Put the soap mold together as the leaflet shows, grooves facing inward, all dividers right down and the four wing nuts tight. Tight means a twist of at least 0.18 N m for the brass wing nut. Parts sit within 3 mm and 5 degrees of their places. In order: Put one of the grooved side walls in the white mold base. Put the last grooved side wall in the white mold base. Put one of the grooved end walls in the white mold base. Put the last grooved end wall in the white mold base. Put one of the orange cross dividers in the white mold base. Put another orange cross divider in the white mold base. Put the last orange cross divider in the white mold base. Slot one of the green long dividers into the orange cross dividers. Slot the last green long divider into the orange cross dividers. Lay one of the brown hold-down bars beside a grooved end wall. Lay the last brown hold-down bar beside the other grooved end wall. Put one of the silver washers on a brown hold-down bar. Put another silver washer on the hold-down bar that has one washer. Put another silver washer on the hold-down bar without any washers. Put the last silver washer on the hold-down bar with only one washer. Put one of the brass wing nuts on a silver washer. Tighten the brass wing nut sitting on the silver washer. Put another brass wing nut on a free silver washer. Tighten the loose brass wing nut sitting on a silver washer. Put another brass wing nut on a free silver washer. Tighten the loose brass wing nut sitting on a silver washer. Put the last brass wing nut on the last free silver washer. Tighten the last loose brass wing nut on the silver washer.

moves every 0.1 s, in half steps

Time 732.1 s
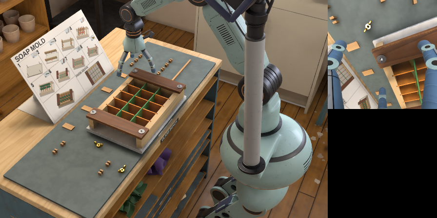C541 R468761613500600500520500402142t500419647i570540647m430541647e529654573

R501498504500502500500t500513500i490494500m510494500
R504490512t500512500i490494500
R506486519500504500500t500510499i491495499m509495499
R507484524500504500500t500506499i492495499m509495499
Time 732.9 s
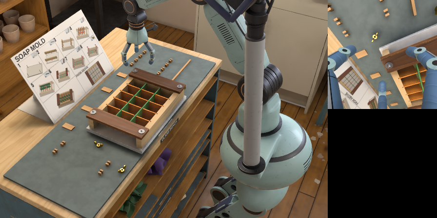C541 R471757623500600500513500401099t500438647i549528647m453528647e531654576

R509520535502506501500t500508500i490494500m510494500
R509534529502506501500t500508500i490494500m510494500
R507544522500504500500t500509500i490494500m510494500
R505546517500502500500t500509500i490494500m510494500
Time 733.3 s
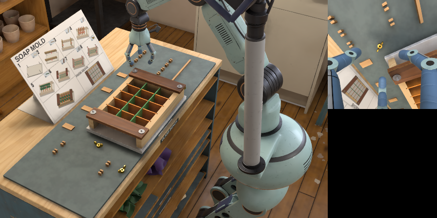C541 R472764629500600500509500400074t500448647i536521647m464521647e529658581

R502546511500502500500t500510500i490494500m510494500
R502546507t500512500i489494500m510494500
R501538504t500512500i490495500m506497500
R501526503t500513500i495497500m504497500
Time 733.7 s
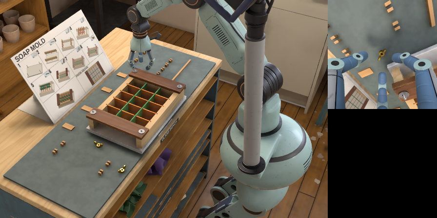C541 R473774631500600500508500400047t500462647i524514647m475514647e526663584

R500518500t500513500i497498500m503498500
R500514500t500503499i495497499m505497499
R500508500t500510496i485491494m516491494
Rt500505498i496497498m504498498
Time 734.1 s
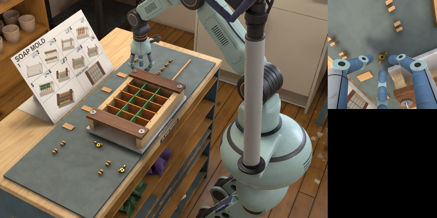C541 R473777631500600500508500400028t500473646i517510645m482510645e525664585

Rt500511497i492495496m508495496
Rt500499502i508505503m492505503
Rm493504503
hold
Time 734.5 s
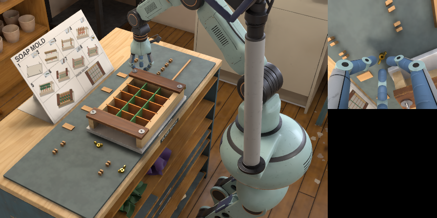C541 R473777631500600500508500400022t500479645i515509645m484509644e525664585

Rt500498501
hold
hold
R500512500
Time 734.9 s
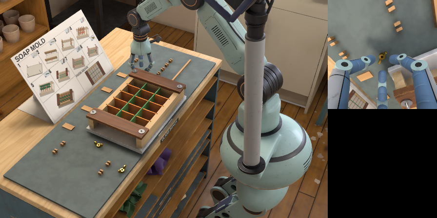C541 R473777631500600500508500400032t500476647i521512646m479512646e525664585

R501524498
R498532499
R498532499
R500528500
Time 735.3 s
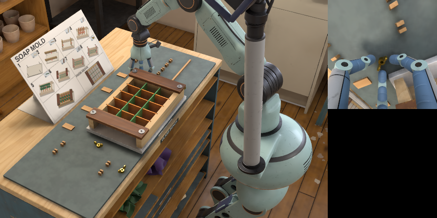C541 R473784631500600500508500400032t500476647i521512646m479512646e523667586

R500518500
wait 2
R502502501
hold
Rt500505500i496498500m504498500
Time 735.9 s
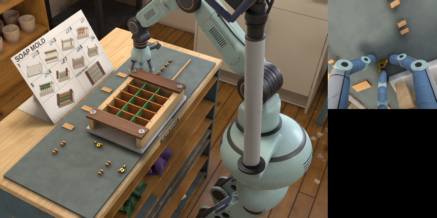C541 R473785631500600500508500400032t500476646i521512646m479512646e523668587

R500502500
Rt500505500i496498500
Rt500505500i496497500m504498500
Rt500505500i496497500m504498500
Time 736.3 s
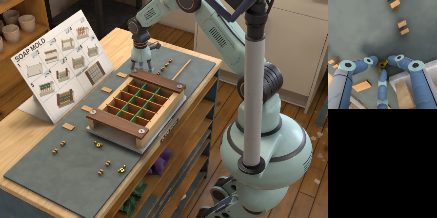C541 R473785631500600500508500400022t500482647i516510647m483510646e523668587

Rt500505500i496497500m504498500
Rt500505500i496498500m504498500
Rt500500499i496497500m504497500
R501496498t500499500i500500499m504497500
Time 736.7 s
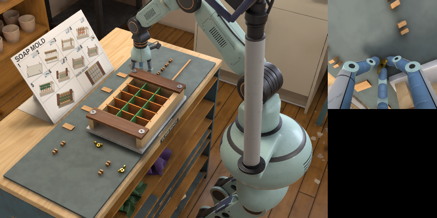C541 R473785631500600500508500400014t500485647i513508647m487508647e523668587

R501486498m505497500
R500470500i501501500m505497500
R500460500t500502499m501499499
R500456500t500505498i495497498m504497497
